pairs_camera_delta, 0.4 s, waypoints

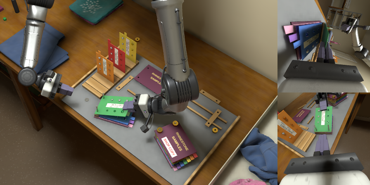R -279 -5 1523, 92 33 23, -15 80 -58, 0. L -49 58 1540, -92 5 39, -33 -64 -70, 1. Base. Camera 2185, 0 -58 -81

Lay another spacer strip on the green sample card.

R: rotation rx=+0.0 ry=-0.2 rz=-0.3 | L: position x=+0 y=+0 z=+0 rotation rx=+0.1 ry=-0.2 rz=+0.2 grip=+55 | base forward=+0 left=+0 turn_left=+0.0
